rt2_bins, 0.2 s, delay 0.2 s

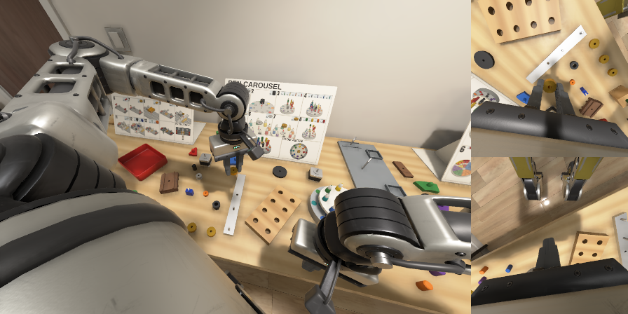R 255 -16 885, 0 0 -100, -24 97 0, 0. L 331 252 915, 0 1 -100, -88 47 1, 24. Base. Head 40 45. Camera 102 52 1268, 54 45 -71, 64 -77 0

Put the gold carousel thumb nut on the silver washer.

0 128 128 128 128 128 128 254 146 94 128 128 128 117 255 128 128 128 128 128
